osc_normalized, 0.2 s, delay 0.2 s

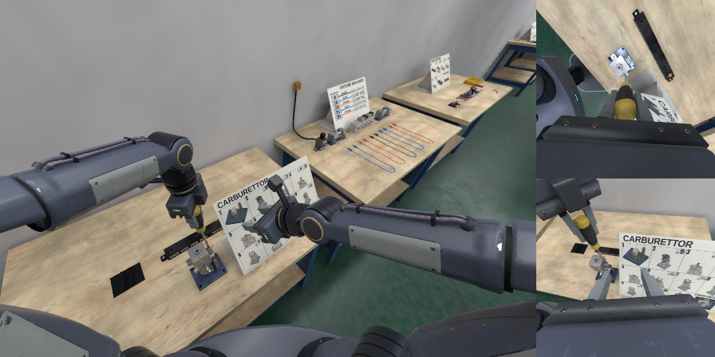R 376 9 324, 51 57 -64, 75 -67 0, 54. L 398 170 308, 0 0 -100, 99 -11 0, 30. Base. Camera 54 -5 772, 72 -5 -69, -6 -100 0

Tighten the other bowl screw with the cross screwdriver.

[0.000, 0.000, 0.000, 0.000, 0.000, 0.000, 0.01, -0.001, -0.001, -0.024, 0.000, 0.000, 0.000, 1.00, 0.000, 0.000, 0.000]
